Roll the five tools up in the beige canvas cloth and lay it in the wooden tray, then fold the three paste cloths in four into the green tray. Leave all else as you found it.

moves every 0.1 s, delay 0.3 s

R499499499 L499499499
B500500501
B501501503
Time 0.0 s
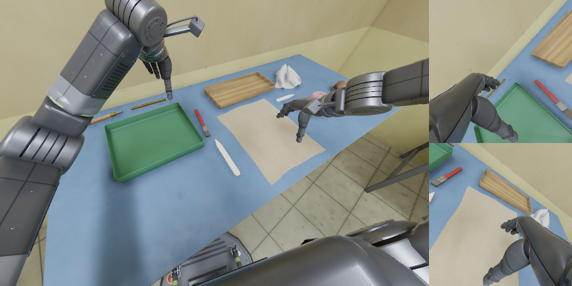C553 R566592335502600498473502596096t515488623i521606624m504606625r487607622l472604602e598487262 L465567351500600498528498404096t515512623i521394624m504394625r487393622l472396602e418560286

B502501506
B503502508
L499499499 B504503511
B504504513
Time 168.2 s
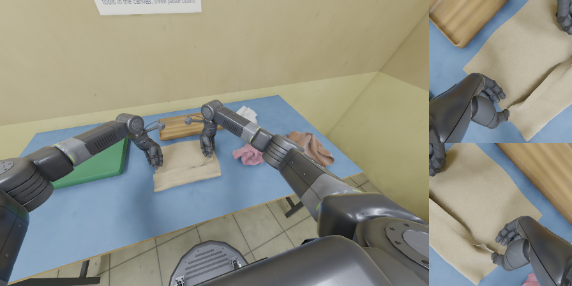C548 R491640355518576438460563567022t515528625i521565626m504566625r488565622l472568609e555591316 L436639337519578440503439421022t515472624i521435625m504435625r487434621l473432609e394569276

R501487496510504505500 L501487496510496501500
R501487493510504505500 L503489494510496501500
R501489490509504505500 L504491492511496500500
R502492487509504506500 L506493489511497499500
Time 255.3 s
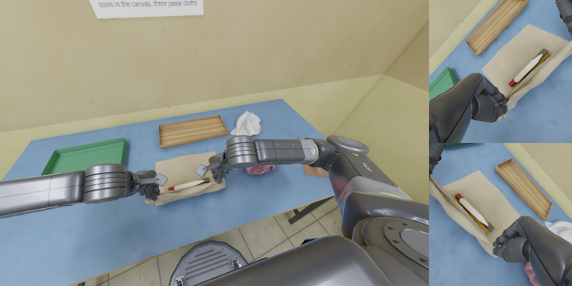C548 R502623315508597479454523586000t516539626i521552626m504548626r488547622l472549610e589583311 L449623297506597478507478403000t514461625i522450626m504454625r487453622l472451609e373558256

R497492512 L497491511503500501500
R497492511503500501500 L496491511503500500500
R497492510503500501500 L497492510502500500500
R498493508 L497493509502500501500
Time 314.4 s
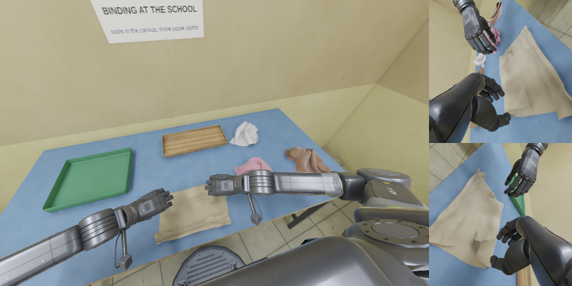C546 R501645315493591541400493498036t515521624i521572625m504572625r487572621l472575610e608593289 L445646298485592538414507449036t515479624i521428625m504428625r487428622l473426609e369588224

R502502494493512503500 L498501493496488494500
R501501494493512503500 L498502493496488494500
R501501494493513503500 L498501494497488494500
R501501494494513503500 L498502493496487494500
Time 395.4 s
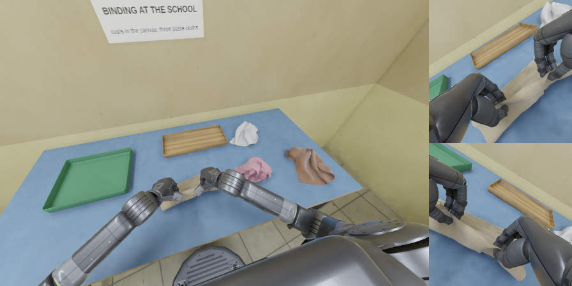C546 R486651326478598496459495591000t515536624i521550625m504549625r488547622l472590609e580624274 L458652314522597508514505401000t517464622i521448624m504451625r487453621l472410609e396619229

Rt501508497i500494498 Lt499500500i500501500
Rt501509497m500498499 Li500502500m500501500
hold
hold
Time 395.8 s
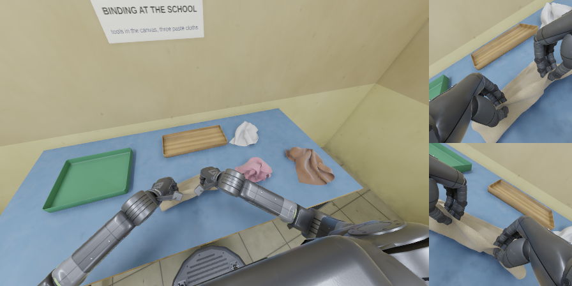C546 R486651326478598496459495591000t515537624i521551625m504549624r488547622l472590609e580624274 L458652314522597508514505401001t515466623i521449624m504452625r487453621l472410609e396619229

Lt500498500
hold
hold
Li500501500m500502500
hold
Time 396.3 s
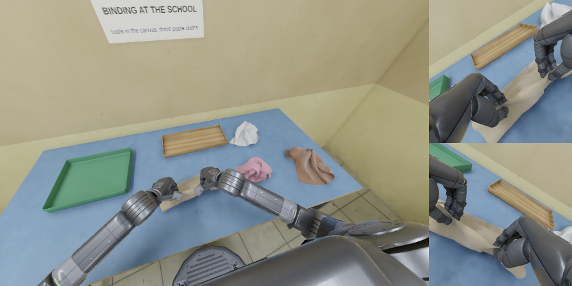C546 R486651326478598496459495591000t515537623i521550625m504549624r488547622l472590609e580624274 L458652314522597508514505401000t515466623i521450625m504452625r487453621l472410609e396619229

Lt500497499m500502499
Li500502499m500502499
hold
hold
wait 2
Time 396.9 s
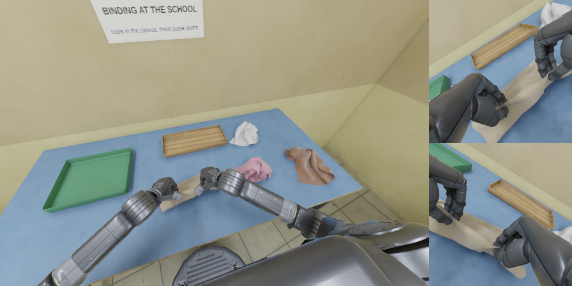C546 R486651326478598496459495591000t515537623i521550625m504549624r488547622l472590609e580624274 L458652314522597508514505401000t515466624i521450625m504453625r487453621l472410609e396619229

hold
hold
hold
hold
hold
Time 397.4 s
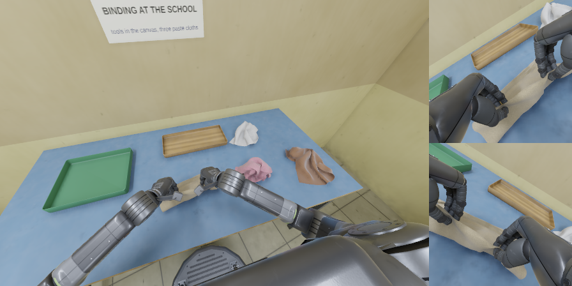C546 R486651326478598496459495591000t515537623i521550625m504549624r488547622l472590609e580624274 L458652314522597508514505401000t515466624i521450625m504453625r487453621l472410609e396619229

R500498500 L500498500
R500496501 L500496500
R500494502 L500495501
R500493502e501497506 L499494502
R500493502 L499493502
R500493502 L499493502
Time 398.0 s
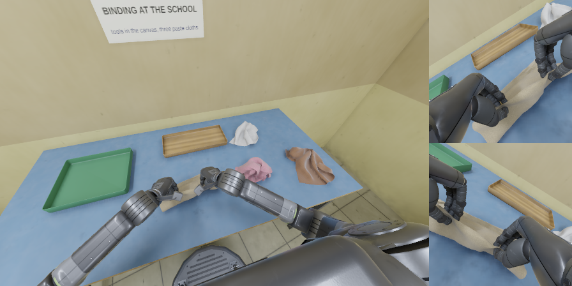C546 R486650326479598496459495591000t515537623i521550625m504549624r488547622l472590609e579624275 L458651314522597508514505401000t515466624i521450625m504453625r487453621l472410609e396619229

R500493502 L499493502
R500493502 L499493502
R500493502 L499494502
R500494501 L499495501
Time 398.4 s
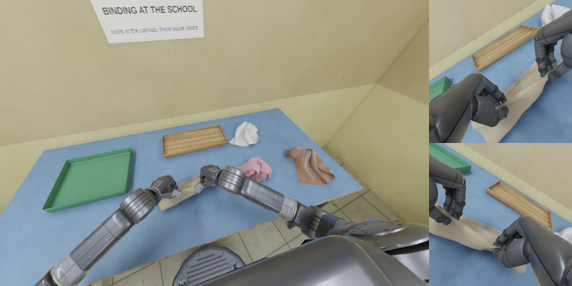C546 R486648327478598496459495591000t515537623i521550626m504549624r488547622l472590609e579623277 L457649315522597508514505401000t515466624i521450625m504453625r487453621l472410609e396619231

R500495501 L499496500
L500496500
hold
hold
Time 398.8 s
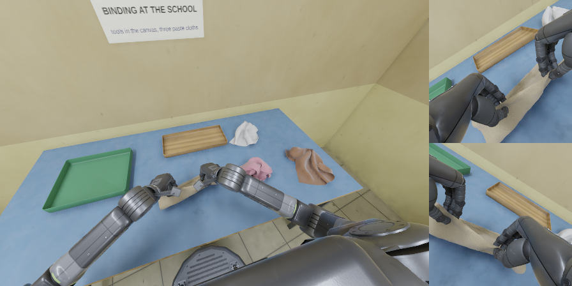C546 R486646327478598496459495591000t515537623i521550626m504549624r488547622l472590609e579623278 L457647316522597508514505401000t515466624i521450625m504453625r487453621l472410609e396618231

hold
hold
hold
hold
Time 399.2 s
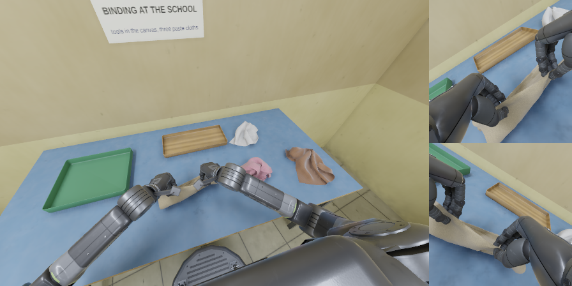C546 R486646327478598496459495591000t515537623i521550626m504549624r488547622l472590609e579623278 L457646316522597508514505401000t515466624i521450625m504453625r487453621l472410609e395618232

hold
hold
hold
hold
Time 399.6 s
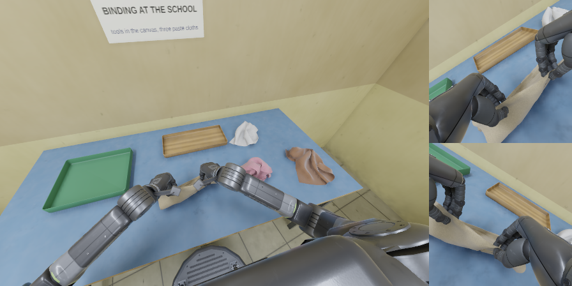C546 R486646327478598496459495591000t515537623i521550626m504549624r488547622l472590609e579623278 L457646316522597508514505401000t515466624i521450625m504453625r487453621l472410609e395618232

hold
hold
hold
hold
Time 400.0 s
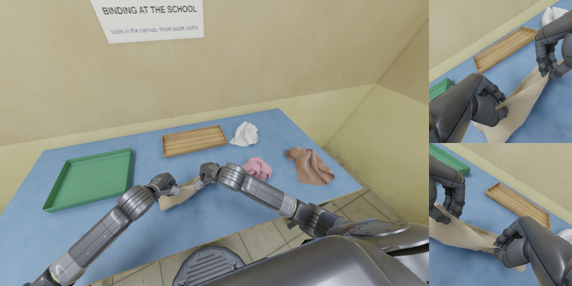C546 R486646327478598496459495591000t515537623i521551626m504549624r488547622l472590609e579623278 L457646316522597508514505401000t515466624i521450625m504453625r487453621l472410609e396618232

hold
hold
hold
hold
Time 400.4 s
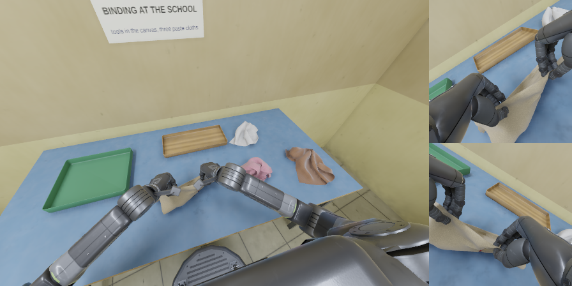C546 R486646327478598496459495591000t515537623i521550626m504549624r488547622l472590609e579623278 L457646316522597508514505401000t515466624i521450625m504453625r487453621l472410609e396618232

hold
hold
hold
hold
hold
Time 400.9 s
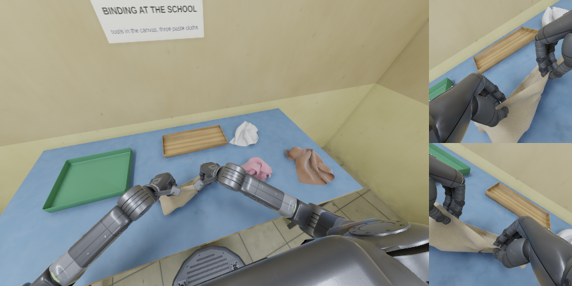C546 R486646327478598496459495591000t515537623i521550626m504549624r488547622l472590609e579623278 L457646316522597508514505401000t515466624i521450625m504453625r487453621l472410609e396618232

hold
hold
hold
hold
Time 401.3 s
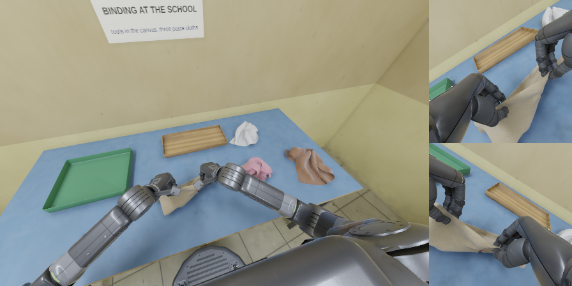C546 R486646327478598496459495591000t515537623i521550626m504549624r488547622l472590609e579623278 L457646316522597508514505401000t515466624i521450625m504453625r487453621l472410609e395618232

hold
hold
hold
hold
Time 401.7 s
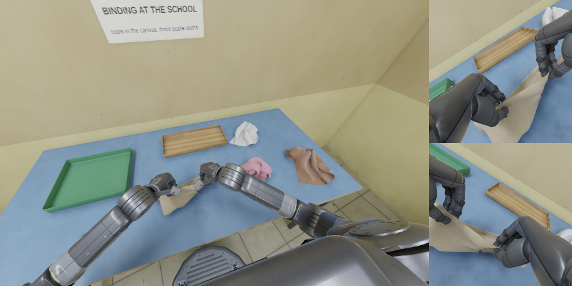C546 R486646327478598496459495591000t515537623i521550626m504549624r488547622l472590609e579623278 L457646316522597508514505401000t515466624i521450625m504453625r487453621l472410609e395618232

hold
hold
hold
hold
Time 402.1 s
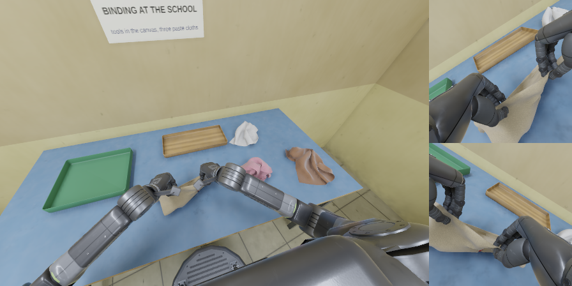C546 R486646327478598496459495591000t515537623i521550626m504549624r488547622l472590609e579623278 L457646316522597508514505401000t515466624i521450625m504453625r487453621l472410609e395618232

hold
hold
hold
hold
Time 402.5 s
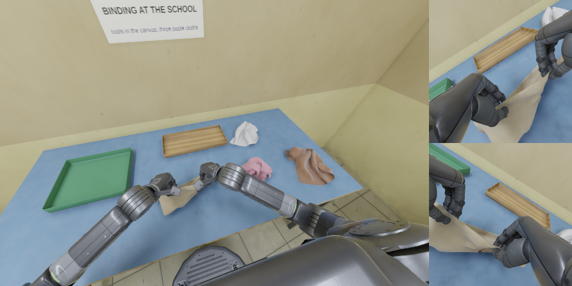C546 R486646327478598496459495591000t515537623i521550626m504549624r488547622l472590609e579623278 L457646316522597508514505401000t515466624i521450625m504453625r487453621l472410609e395618232

hold
hold
hold
hold
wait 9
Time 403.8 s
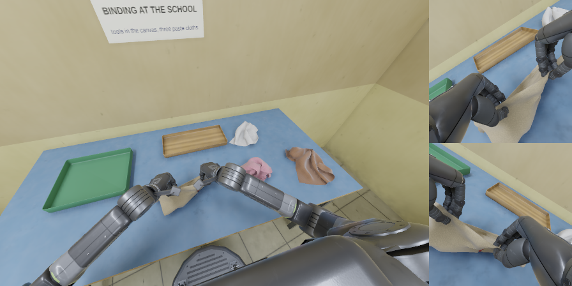C546 R486646327478598496459495591000t515537623i521550626m504549624r488547622l472590609e579623278 L457646316522597508514505401000t515466624i521450625m504453625r487453621l472410609e395618232

hold
hold
hold
hold
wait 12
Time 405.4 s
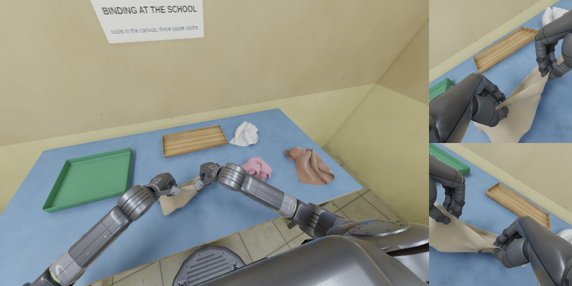C546 R486646327478598496459495591000t515537623i521550626m504549624r488547622l472590609e579623278 L457646316522597508514505401000t515466624i521450625m504453625r487453621l472410609e395618232

hold
hold
hold
hold
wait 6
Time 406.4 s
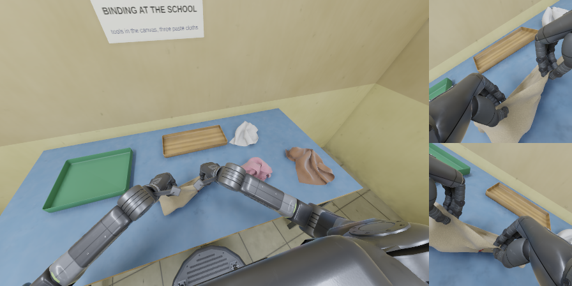C546 R486646327478598496459495591000t515537623i521550626m504549624r488547622l472590609e579623278 L457646316522597508514505401000t515466624i521450625m504453625r487453621l472410609e395618232

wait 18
R500500499 L500501500e497498500
R500503498 L500504499
R500506496 L500507499
R500509495 L501509498
R500510495 L501509498
R500510496 L501510498
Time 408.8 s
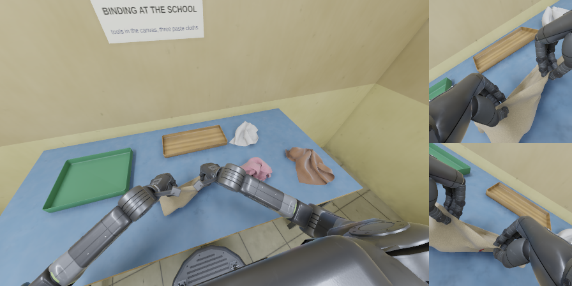C546 R486647327478598496459495591000t515537623i521550626m504549624r488547622l472590609e579623277 L457647315522597508514505401000t515466624i521450625m504453625r487453621l472410609e395618232

R501510497 L501510498
R501510497 L501510498
R501509497 L501508498
R501507497 L500506498
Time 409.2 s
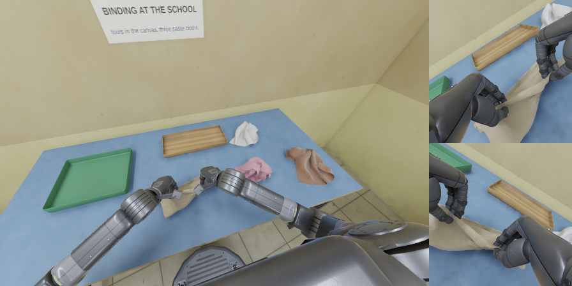C546 R486651326478598495459495591000t515537623i521550626m504549624r488547622l472590609e580624275 L457651315522597508514505401000t515466624i521450625m504453625r487453621l472410609e396619230

R501505498 L501505498
R501504498
L501502499
L500500500
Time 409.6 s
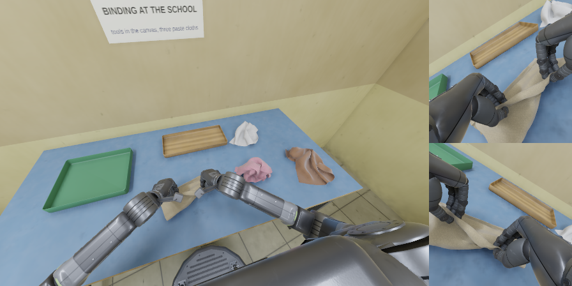C546 R487654324478598496459495591000t515537623i521550625m504549624r488547622l472590609e581625273 L457655314522597508514505401000t515466624i521450625m504453625r487453621l472410609e396620228

hold
hold
hold
hold
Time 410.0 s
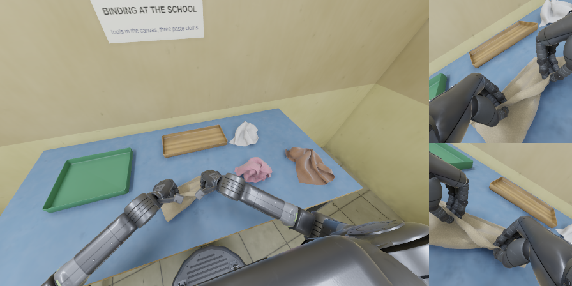C546 R487655324478598496459495591000t515537623i521550625m504549624r488547622l472590609e581625272 L458655314522597508514505401000t515466624i521450625m504453625r487453621l472410609e396620228

hold
hold
hold
hold
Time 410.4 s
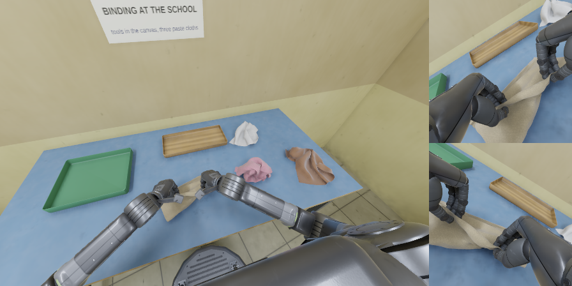C546 R487655324478598496459495591000t515537623i521550625m504549624r488547622l472590609e581625272 L458655314522597508514505401000t515466624i521450625m504453625r487453621l472410609e396620228

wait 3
R500497500t501507498i499496498m501500500r499502500l500499500 L500498500t500498500i499500500m500499500r500498501l501501500
R501495500t500496500i500508501m500511502r498513502 L500496500t500506501i500489502m500487502r499486503l500501500
R501492501t500483501i500519501m500522502r499524502l500494500 L499492500t500516501i500478502m500471503r499477502l500507501
R502491502t500477501i500527500m500525500r499529501l500494500 L499490500t500519501i500477501m500472500r499471500l500506500
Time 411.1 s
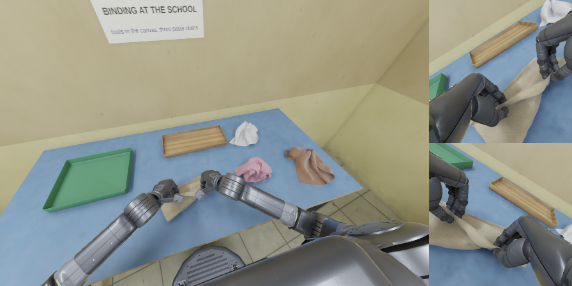C546 R487655324478598496459495591000t515537623i521550625m504549624r488547622l472590609e581625272 L458655314522597508514505401000t516466624i521450625m504453625r487453621l472410609e396620228

R501489502m500517499r500522500l500496500 L499489499i500484499r500480498l500504500
R501489502m500512499r500511499l500498500 L498490499i500489499m500491498r501489498l500502500
R501489501m500506500r501504498l501498500 L497490500r501496499
R502490501 L497490500
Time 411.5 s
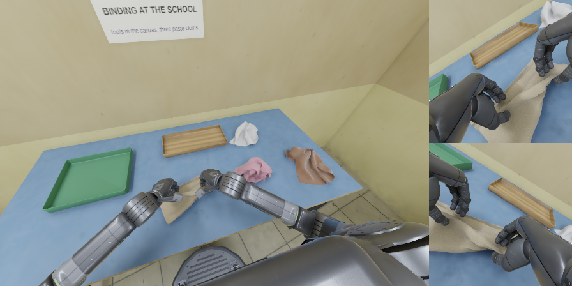C546 R487653324478598496459495591028t515524624i521567626m504568626r486569624l472585609e581624273 L457653314522597508514505401033t515478625i521432627m504429628r486432624l472416610e396619229

R502490501 L497490500
R503491502 L498490500
R502491502 L498491500
R502493502 L498492500
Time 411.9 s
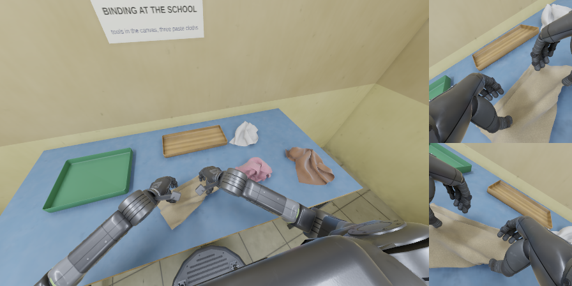C546 R488648325478598496459495591049t515515624i521579626m504579625r487580622l472582609e581624275 L456649314522597508514505401049t515485625i521421626m504421626r487421622l472418610e395618229

R501494501 L498494499
R501496501
L500498500
hold
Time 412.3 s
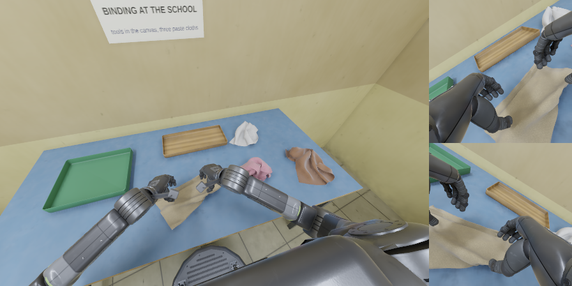C546 R488645326478598496459495591049t515514624i521579626m504579625r487580621l473582609e581623276 L455646314522597508514505401049t515485625i521421626m504420626r487421622l472418610e394617230

L500499500
hold
hold
L500499500
hold
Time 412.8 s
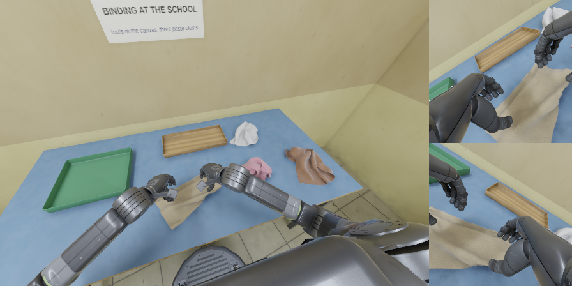C546 R489644326478598496459495591049t515514624i521579626m504579625r487580621l473582609e581623277 L455645313522597508514505401049t515485625i521421626m504420626r487421622l472418610e394617230

R500500502500499499500t500502500i500499500r500496500l500496500 L498500500500499500500t500497500i500501500m500501500r500503500l501504500
R499500506500498498500t500506500i500497500m500499500 L495501500499498501500t500493499i500503499m500502499
R499501512501497497500t500503500i500498500m500498500r500498500l500498500 L491502501499497503500t500497500i500502500m500503500r500502500l500500499
R498501517501496496500t500502500m500499500r500498500l500499500 L488502501498495504500t500497500i500502500m500502500r500501500l500501500
R498502519501495495500t500506499i500496499m500497499 L486502501497494505500t500494499i500503500m500502500r500501500l500501500e497497504
R497502520501495495500t499500500i500499500m500499500 L485502501497494505500t500501500i500501500
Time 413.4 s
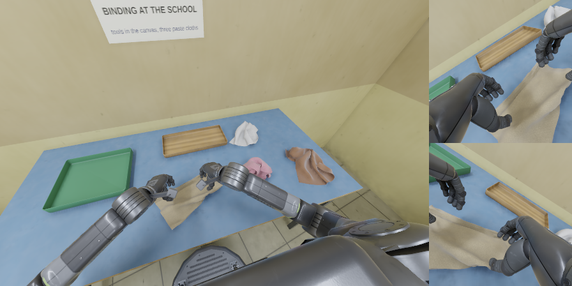C546 R489645327480598495457496590045t515518624i521577626m504579625r487577621l473578609e581622278 L454645313521597508516504401044t515481624i521423625m504422625r487423622l473421610e393617230

R498504520501495495500t500504500i500497500m500499500 L485503501498494505500
R499504520502495495500t500497500i500501500m500499500 L486505500497494505500
R499506519502495495500t500498500 L487507500497494505500
R498507517502494495500i500501500m500499500 L488508501497494505500
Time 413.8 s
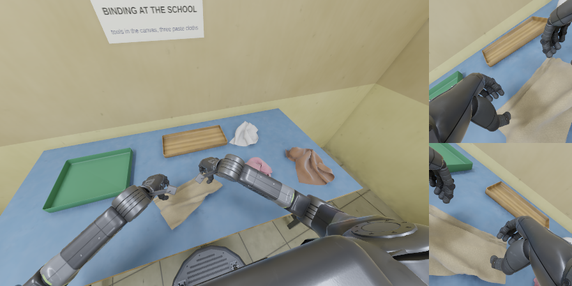C546 R488646336488599495451498587040t515520624i521575625m504577625r487576621l472578609e578620285 L447647314513599506524502403041t515480624i521425625m504424625r487424622l473422609e393616231

R498509516502494495500 L489509500497494505500
R497509515502494495500 L490510500497494504500
R497512514501495495500 L491512500497495504500
R498513512501495496500 L492514499497495503500
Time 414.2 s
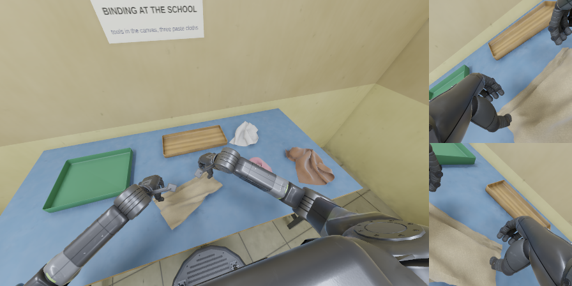C546 R487649343495600497444500583042t515519624i521575625m504576625r487576621l472578609e576618290 L442650314507600502532500405042t515482624i521425625m504424625r487424622l473422609e394617232

R499515510501496497500 L493515499498496503500
R500516506501497498500e499499503 L495516500499497502500
R500516503 L497515500
R501515502 L498514499500499501500
